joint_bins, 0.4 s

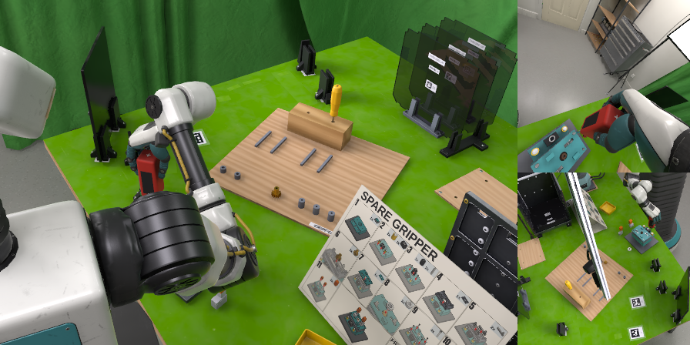R joints 25 24 104 51 -98 -31, 500 -266 279, -1 0 -100, 66 75 -1, 36, tips 14 22 124, 21 72 126, 4 74 126, -12 62 121, -28 67 109. Torso joints 457. Base. Camera -435 -99 1088, 69 -31 -66, -39 -92 3

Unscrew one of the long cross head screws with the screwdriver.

127 128 127 128 130 127 55 128 128 128 128 128 128 128 128 128 128 128 128 128 128 128 128 128 128 128
